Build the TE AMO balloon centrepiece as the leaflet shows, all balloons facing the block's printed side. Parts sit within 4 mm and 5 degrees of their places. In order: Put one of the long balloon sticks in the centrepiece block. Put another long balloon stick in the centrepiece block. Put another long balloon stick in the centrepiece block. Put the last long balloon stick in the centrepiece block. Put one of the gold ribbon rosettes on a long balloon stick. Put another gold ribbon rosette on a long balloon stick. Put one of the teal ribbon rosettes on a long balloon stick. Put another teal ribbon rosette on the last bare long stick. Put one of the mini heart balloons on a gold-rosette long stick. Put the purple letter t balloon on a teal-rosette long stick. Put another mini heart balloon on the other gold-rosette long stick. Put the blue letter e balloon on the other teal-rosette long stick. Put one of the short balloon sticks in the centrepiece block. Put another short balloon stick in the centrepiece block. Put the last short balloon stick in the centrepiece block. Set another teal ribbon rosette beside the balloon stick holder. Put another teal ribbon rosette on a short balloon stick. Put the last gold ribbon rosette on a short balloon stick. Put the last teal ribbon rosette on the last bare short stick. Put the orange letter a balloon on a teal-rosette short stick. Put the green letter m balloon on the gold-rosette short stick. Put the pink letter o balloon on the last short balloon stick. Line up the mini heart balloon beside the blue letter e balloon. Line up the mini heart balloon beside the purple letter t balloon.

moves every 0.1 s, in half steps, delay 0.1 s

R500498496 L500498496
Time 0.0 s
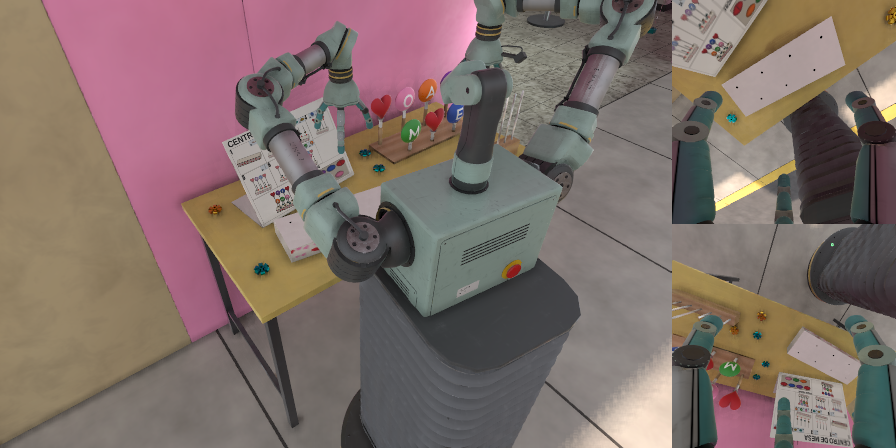C542 R591641532500600500410500457142t500418647i571541647m429541647e645579486 L500657517500600500590500544142t500582647i571459647m429459647e458606461

L493494482
L481490461
R498496496 L465484430
L453478401
L444476381
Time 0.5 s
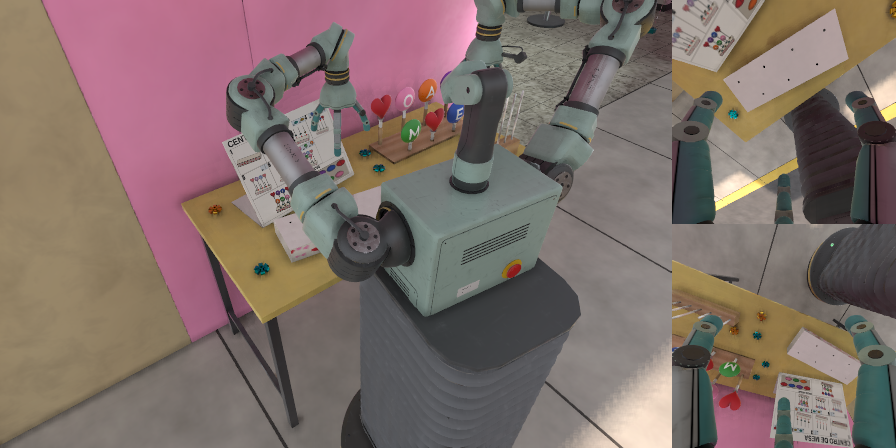C542 R591641532500600500410500457142t500418647i571541647m429541647e645579486 L497656511500600500590500544142t500582647i571459647m429459647e454605457

L442476372
L442478372
L442480374
L442482374
L442482374
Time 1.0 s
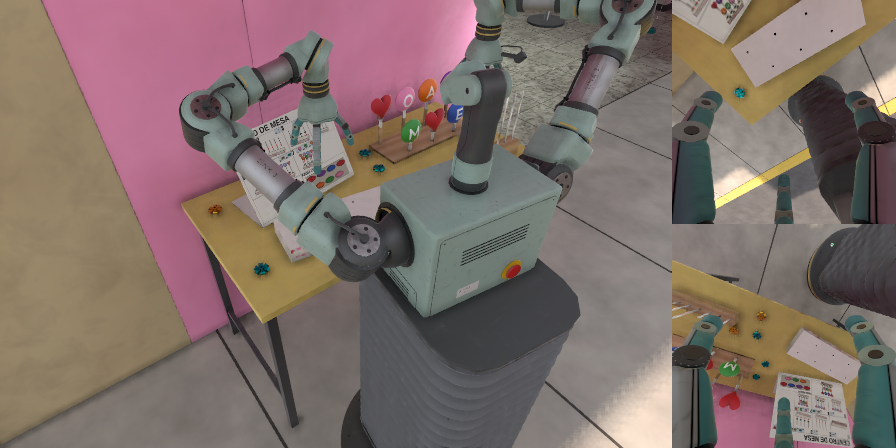C542 R591641532500600500410500457142t500418647i571541647m429541647e645579486 L485651486500600501590500543142t500582647i571459647m429459647e437603438

L440482372
L440484372
L439486370
L439490370
L439492370
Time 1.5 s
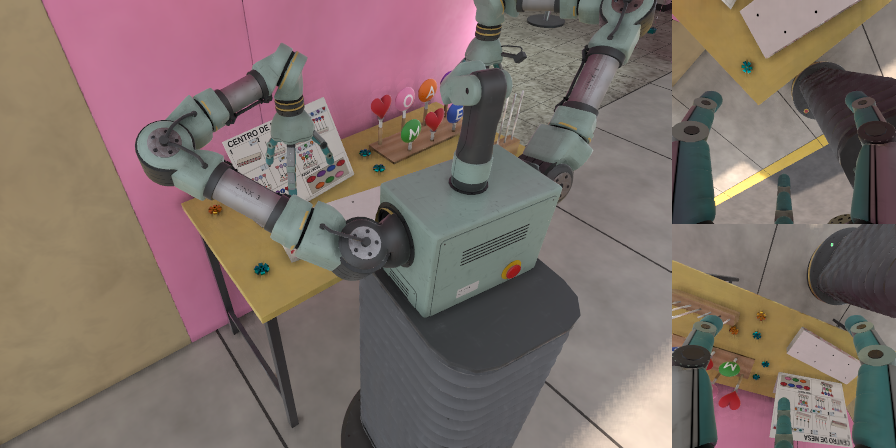C542 R591641532500600500410500457142t500418647i571541647m429541647e645579486 L472648460500600501590500543142t500582647i571459647m429459647e425605414

L440494372
L444496373
L446496375
L450498385
L458498403
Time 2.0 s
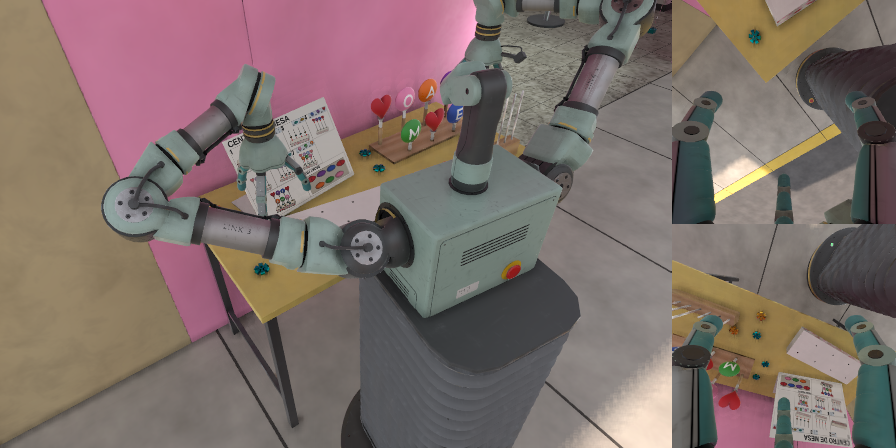C542 R591641532500600500410500457142t500418647i571541647m429541647e645579486 L459648435500600501590500544142t500582647i571459647m429459647e418612386

L471498432
L486498463
L495498484
hold
hold
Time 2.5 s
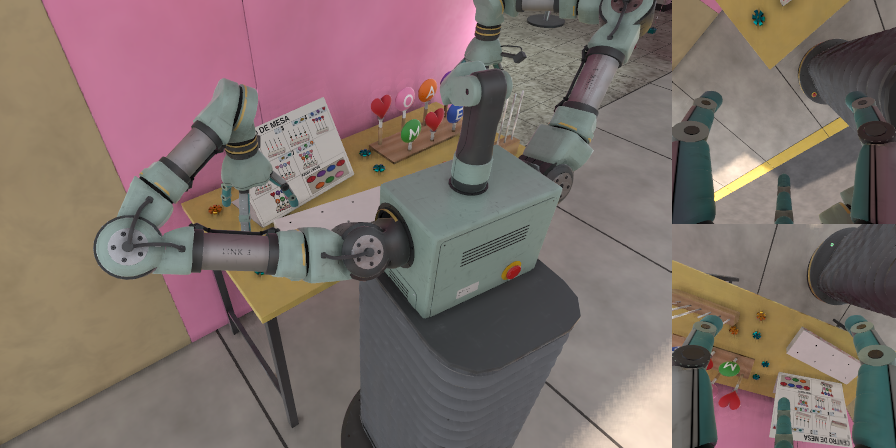C542 R590641532500600500410500457142t500418647i571541647m429541647e644579486 L454648424500600500590500543142t500582647i571459647m429459647e418619372

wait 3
L502496498
L504496498
hold
hold
L502496498
hold
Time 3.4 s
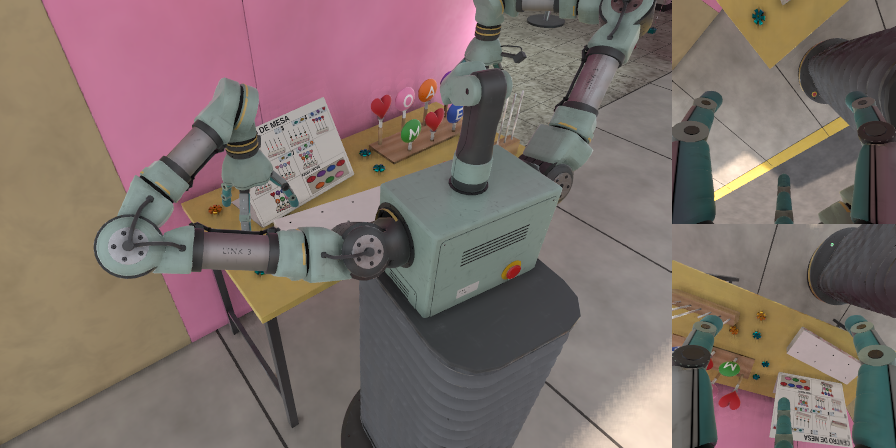C542 R591641532500600500410500457142t500418647i571541647m429541647e644579486 L454647424500600500590500544142t500582647i571459647m429459647e418619372

hold
R502496498 L502496498
R502486498e498488502 L502486498e500488500
R502470498e498472502 L502470498e500472500
R502450498e496454502 L502450498e500454502
R502436498e494444500 L502436498e500442502
R502434498e494440500 L502434498e500440504
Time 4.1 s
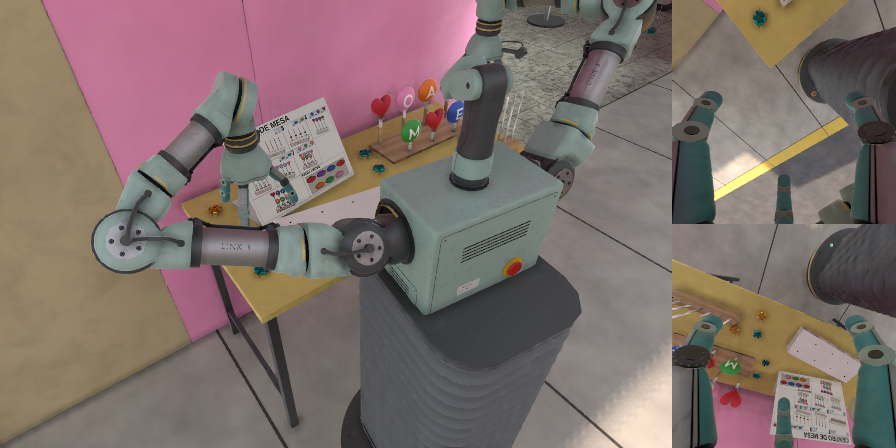C542 R591637532500600500410500457142t500418647i571541647m429541647e644575486 L454643424500600500590500544142t500582647i571459647m429459647e418615372

R502438498e496442502 L502436498e500440502
R502450498e498446506 L502448498e498448500
R502466498e501460508 L502466498e498462498
hold
hold
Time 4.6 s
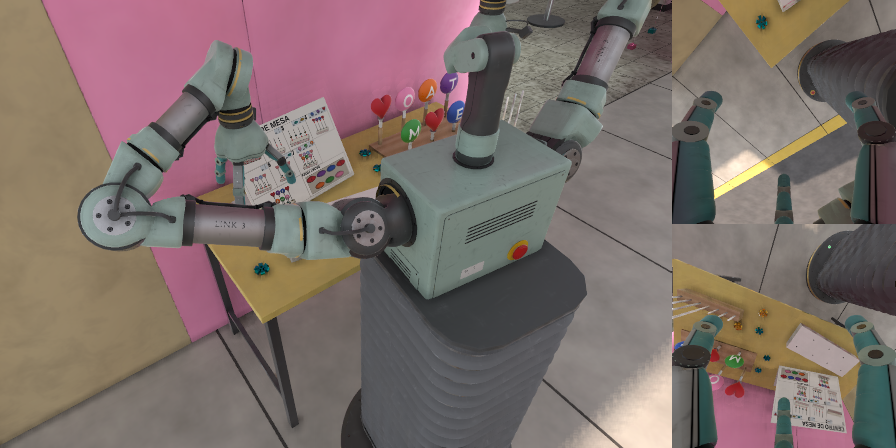C542 R591625532500600500410500457142t500418647i571541647m429541647e644564486 L454632424500600500590500544142t500582647i571459647m429459647e418604372

hold
hold
hold
hold
B506498508
B518495522
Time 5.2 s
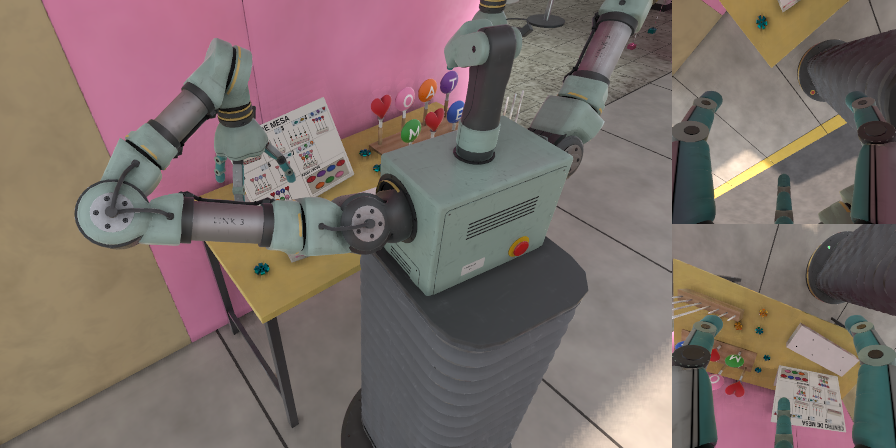C542 R590625532500600500410500456142t500418647i571541647m429541647e645563486 L454632423500600500590500544142t500582647i571459647m429459647e418603372

B529493537
B534492543
B531492538
B521494524
hold
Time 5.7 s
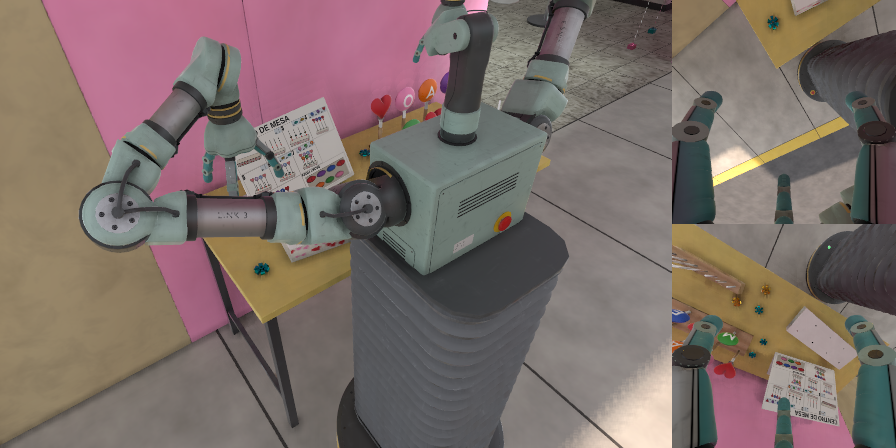C542 R569626552500600499416500445142t500418647i571541647m429541647e631563510 L449632427500600499584500555142t500582647i571459647m429459647e420603369

hold
hold
hold
hold
hold
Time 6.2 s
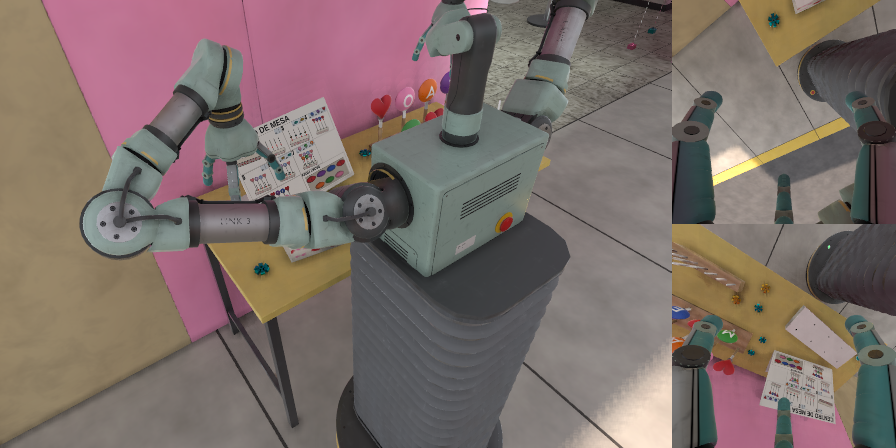C542 R571624548500600501417500445142t500418647i571541647m429541647e630563512 L450631423499600501583500555142t500582647i571459647m429459647e421603369

hold
hold
hold
R507494490
hold
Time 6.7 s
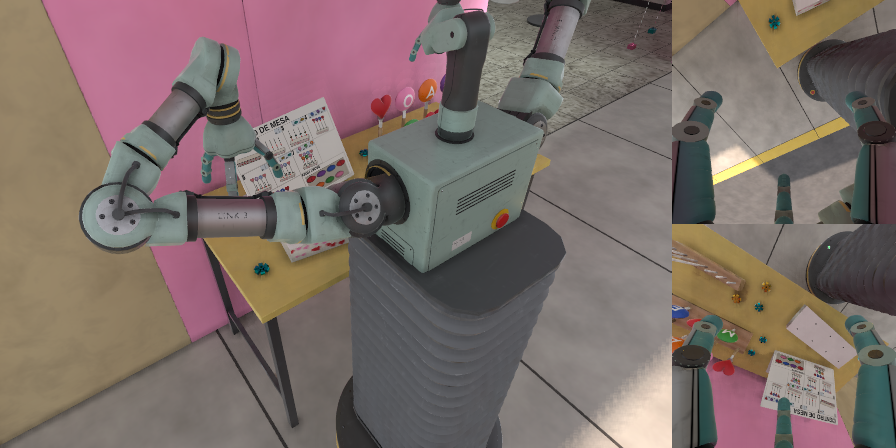C542 R569625551500600500417500445142t500418647i571541647m429541647e629563513 L449632425500600500583500555142t500582647i571459647m429459647e420603369

hold
hold
hold
R504498498
R506498494498500502500
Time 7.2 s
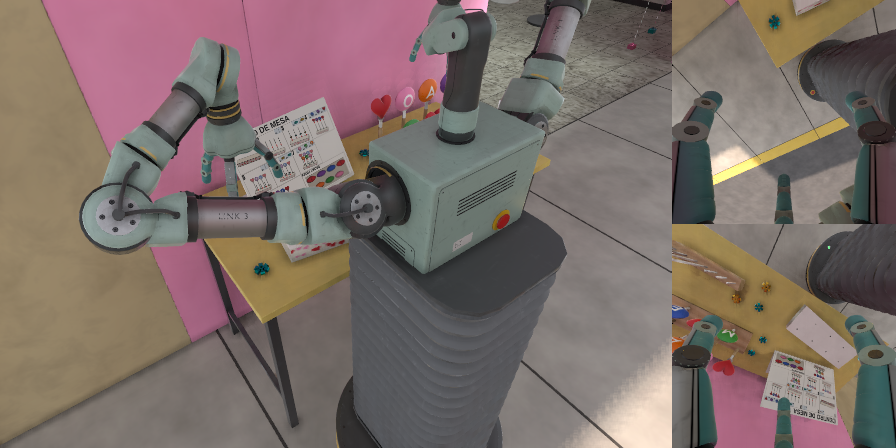C542 R569625551500600500417500445142t500418647i571541647m429541647e629563513 L449632426500600500583500555142t500582647i571459647m429459647e420603369

R507500491496498506500
R505504492495498510500e512506499
R505506490491496513500e516508497
R505508490489496517500e520508495
R507510486487494521500e528514496
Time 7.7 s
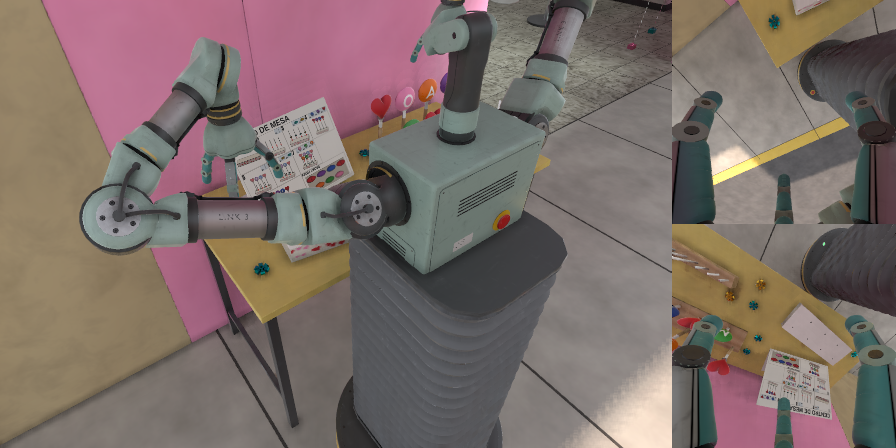C542 R570626550495600496418493444142t500418647i571541647m429541647e631564513 L449632425500600500583500555142t500582647i571459647m429459647e420603369

R507510484486494527500e536518496
R505512480484492533500e542524495
R503512480482494537500e546528495
R499510480483494543500e548534495
R495508480483494547500e552538495 L502498498
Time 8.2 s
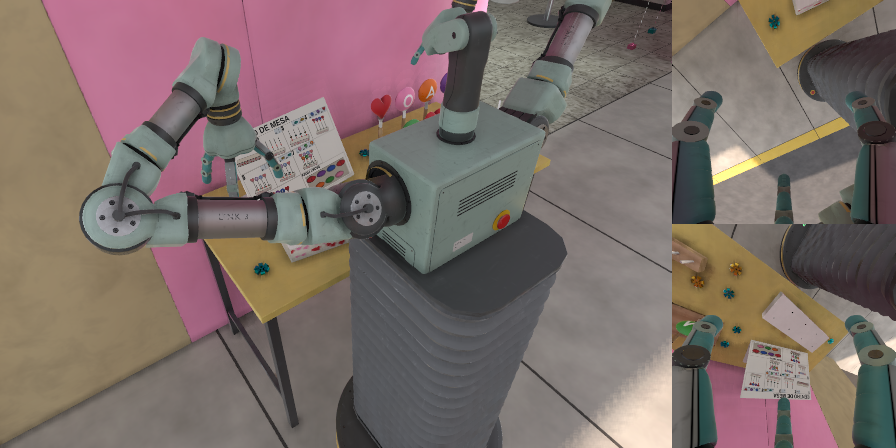C542 R570629546474596485424471442142t500418647i571541647m429541647e639568511 L449632425500600500583500555142t500582647i571459647m429459647e420603369

R491506483483496553500e554544494
R489502485484498557500e556550494
R485496489484502561500e558556494
R484492495484506565500e556562496
R480490501486510569500e556568496
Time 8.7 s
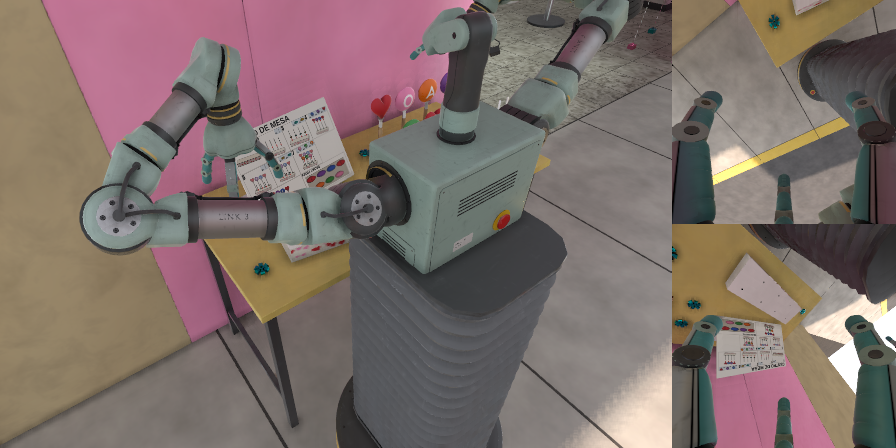C542 R566629543437573474446435447142t500418647i571541647m429541647e653579509 L449632425500600500583500555142t500582647i571459647m429459647e420603369

R481488509487514571500e554576498
R481486519489520571500e550582501
R482488529486524569500e546588505
R483492539486530567500e541594507
R485500547484534563500e535596510
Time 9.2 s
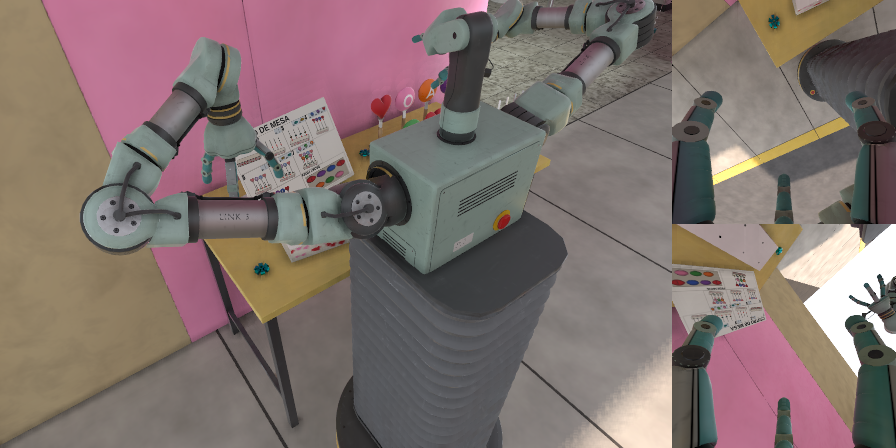C542 R561626547409536479475413457142t500418647i571541647m429541647e662592508 L449631425500600500583500555142t500582647i571459647m429459647e420603369

R486510555482540557500e529602512
R486524561477542552500e521606517
R482542565473544542500e511608521
R476560566468546532500e504608524
R466580564463544520500e492608531
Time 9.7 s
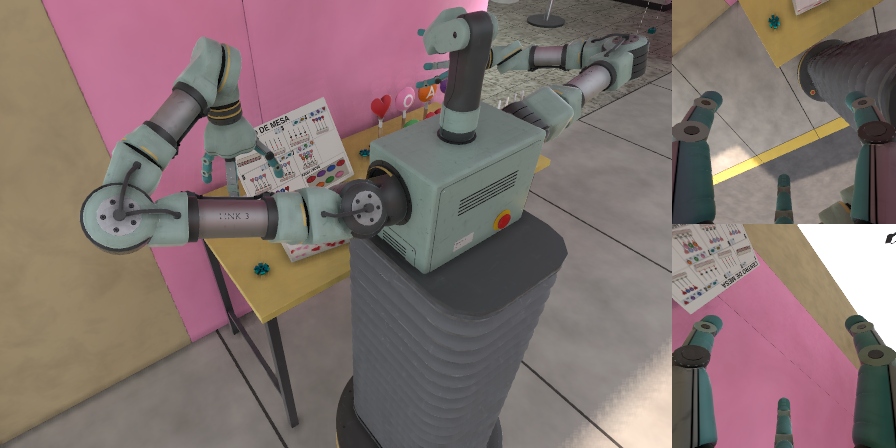C542 R558629560400498504501404474142t500418647i571541647m429541647e667612511 L449631425500600500583500555142t500582647i571459647m429459647e420603369

R454596557458542507500
R441608544458534495500
R432610529457526485500e463584545
R429606513460518477500e455566547
R424600497464510468500e447544554
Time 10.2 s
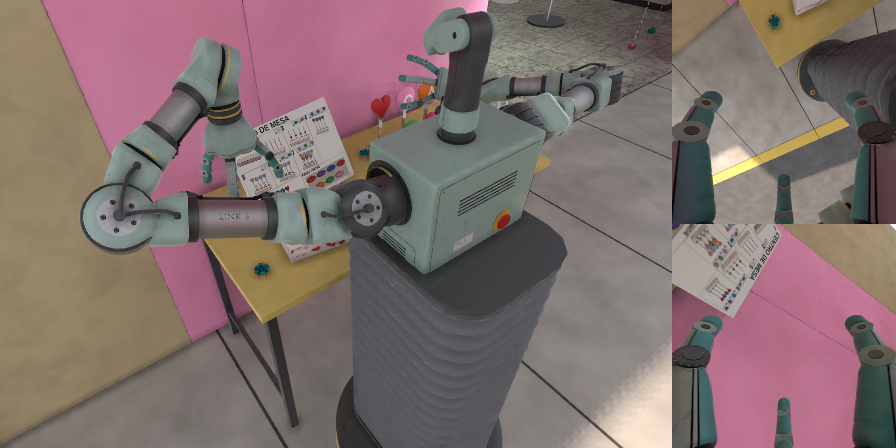C542 R547650571405501530499400502142t500418647i571541647m429541647e664633518 L449631425500600500583500555142t500582647i571459647m429459647e420603369

R422596479467502462500e443530554
R426590467471496458500e439522554
R431584454475490454500e437510554
R438580442479484451500e431502555
R448574433483480447500e429490555
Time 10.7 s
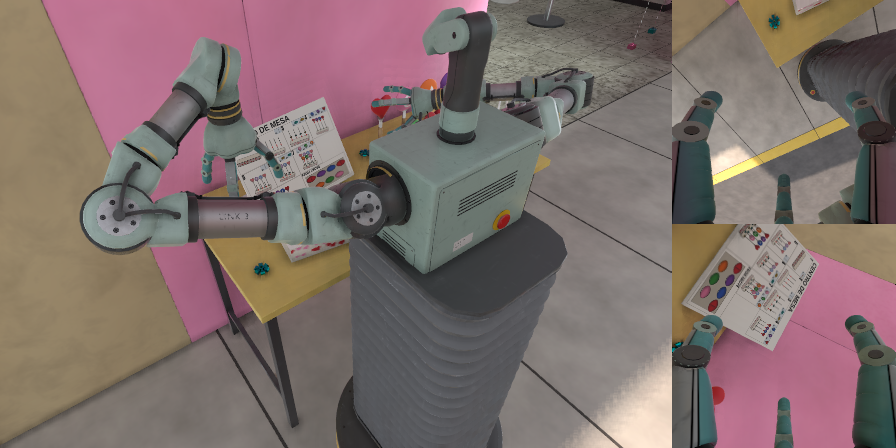C542 R532670567409533526473406523142t500418647i571541647m429541647e653640528 L449632425500600500583500555142t500582647i571459647m429459647e420603369

R461568428487476447500e431480551
R475560429490474445500e429470549
R489552431494472444500e431462545
R504546434496472442500e434458540
R516538441500472444500e438454534 Le498500502
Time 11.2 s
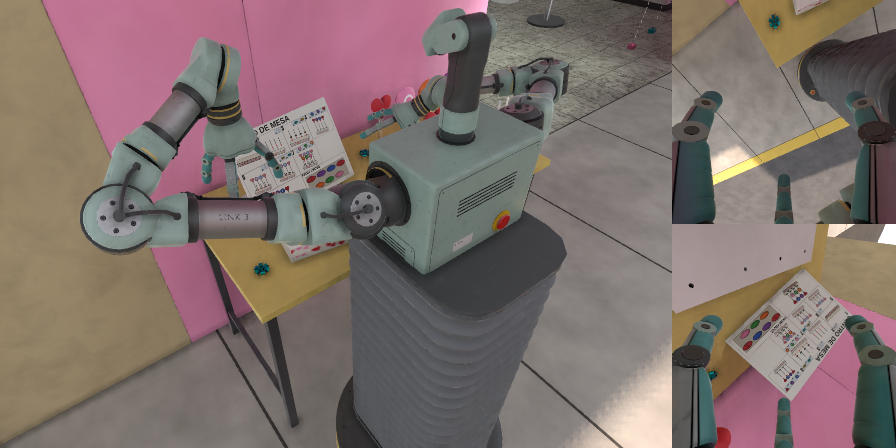C542 R526686552428569506434428521142t500418647i571541647m429541647e638634540 L449632425500600500583500555142t500582647i571459647m429459647e420603369

R527530448502472444500e442450532
R537524455504472446500e444446526 Le498500502
R544516465505474448500e447446521
R550510473507476449500e453442517
R553502479507478453500e459444513
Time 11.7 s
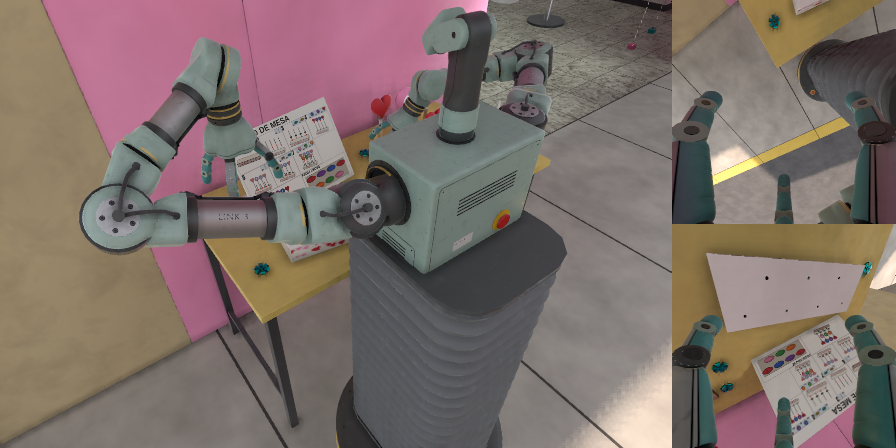C542 R533691543455589497411455507142t500418647i571541647m429541647e629626544 L449632425500600500583500555142t500582647i571459647m429459647e420603369

R555496484507478455500e458442509
R553492488507480459500e464446506
R552490495506484464500e468454504
R548486497506486468500e472456502
R544486499506488472500e476458500
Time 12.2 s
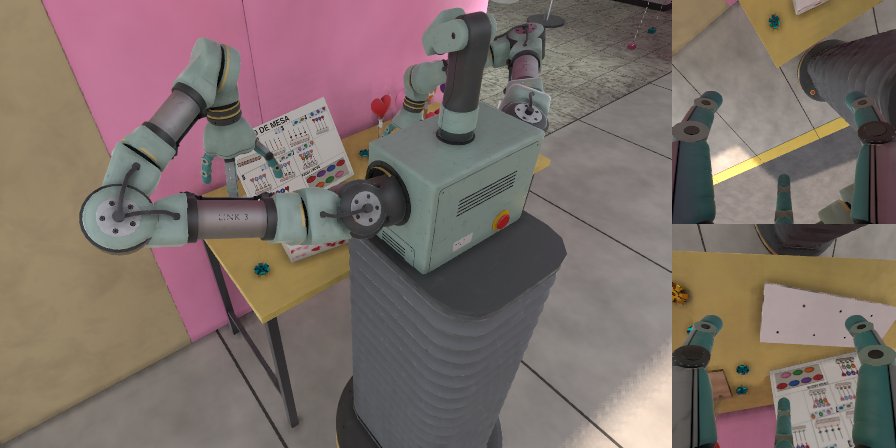C542 R544691541483598497402482492142t500418647i571541647m429541647e622615546 L449631425500600500583500555142t500582647i571459647m429459647e420603369

R538486500506490476500e478466499
R532486500505492480500e482474499
R524488500503494484500e486482501
R518492501501496488500e488486501
hold
